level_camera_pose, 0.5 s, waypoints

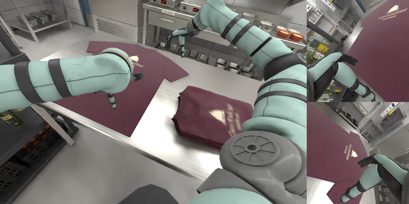R 132 284 566, 0 100 0, -70 0 71, 81, tips 13 -10 103, 18 89 104, 3 90 105. L -128 341 289, 0 100 0, 74 0 -68, 81, tips 13 10 103, 18 -89 104, 3 -90 105. Base. Head -35 40. Camera 473, 9 76 64, 99 -12 0
R533571392500600500430500571081t500500500i500500500m500500500 L468585322500600500574500432081t500500500i500500500m500500500 B500500500 E500500

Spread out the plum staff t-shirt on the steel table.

R533571391500600500430500571081 B488429617
